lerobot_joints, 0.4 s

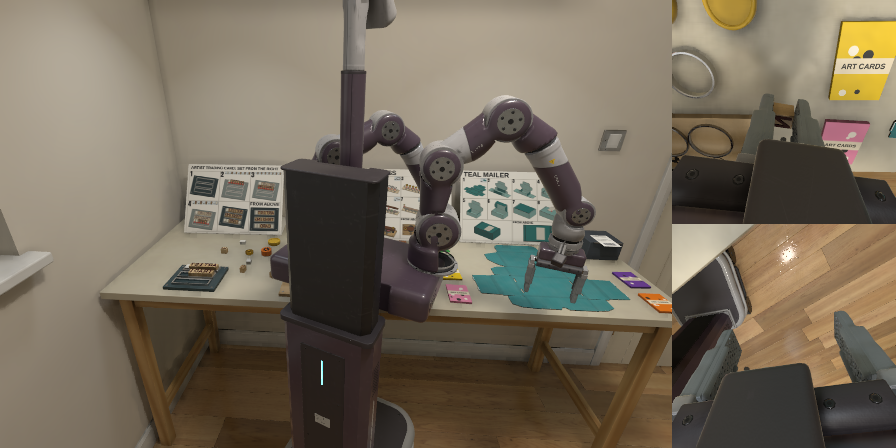R joints 74 -4 41 107 0 37 -75, 141 -478 146, 0 1 -100, 0 -100 -1, 94. L joints -53 29 24 94 0 32 65, 304 -132 75, 0 0 -100, 21 -98 0, 21. Torso joints 680. Base. Camera -788 -321 674, 82 40 -41, 44 -90 1
{"right_j1.pos": 74.4, "right_j2.pos": -4.5, "right_j3.pos": 41.3, "right_j4.pos": 106.8, "right_j5.pos": 0.4, "right_j6.pos": 36.5, "right_j7.pos": -74.8, "right_grip.pos": 100, "left_j1.pos": -52.6, "left_j2.pos": 29.2, "left_j3.pos": 24.5, "left_j4.pos": 93.8, "left_j5.pos": 0.1, "left_j6.pos": 32.3, "left_j7.pos": 64.6, "left_grip.pos": 22, "t1.pos": 680.4, "forward.pos": 0.0, "left.pos": 0.0, "turn_left.pos": 0.0}

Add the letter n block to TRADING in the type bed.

{"right_j1.pos": 74.5, "right_j2.pos": -4.5, "right_j3.pos": 41.3, "right_j4.pos": 106.8, "right_j5.pos": 0.4, "right_j6.pos": 36.5, "right_j7.pos": -74.8, "right_grip.pos": 100, "left_j1.pos": -42.2, "left_j2.pos": 18.2, "left_j3.pos": 29.7, "left_j4.pos": 107.6, "left_j5.pos": -0.3, "left_j6.pos": 24.4, "left_j7.pos": 65.1, "left_grip.pos": 17, "t1.pos": 680.4, "forward.pos": 0.0, "left.pos": -0.1, "turn_left.pos": 0.0}
